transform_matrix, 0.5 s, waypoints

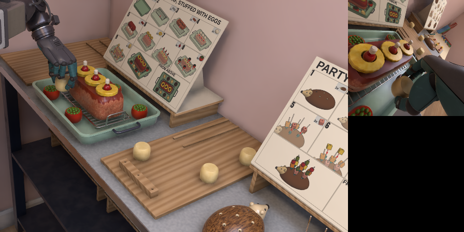R 492 318 101, -4 -3 -100, 47 -88 1, 39, tips 15 19 122, 24 73 123, 6 72 123, -8 29 65, -17 31 58. Base. Camera 82 -802 731, 51 69 -52, 84 -53 12
matrix: 0.882 0.469 -0.040 0.492 0.469 -0.883 -0.029 0.318 -0.049 0.006 -0.999 0.101; gripper: 0.039; thumb: 0.015 0.019 0.122; index: 0.024 0.073 0.123; middle: 0.006 0.072 0.123; ring: -0.008 0.029 0.065; little: -0.017 0.031 0.058
base: 0.000 0.000 0.000

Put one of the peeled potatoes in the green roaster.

matrix: 0.879 0.474 -0.044 0.491 0.473 -0.881 -0.026 0.325 -0.052 0.002 -0.999 0.054; gripper: 0.025; thumb: 0.016 0.029 0.120; index: 0.024 0.068 0.122; middle: 0.006 0.068 0.122; ring: -0.009 0.029 0.067; little: -0.017 0.031 0.062
